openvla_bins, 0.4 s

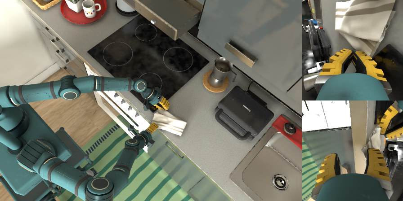R 6 166 1425, 49 -30 82, 39 -77 -51, 61. L 77 34 1443, 71 58 40, -56 13 82, 0. Camera 2226, 3 -45 -89

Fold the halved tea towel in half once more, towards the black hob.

129 126 124 128 128 128 176 128 128 128 128 128 128 0
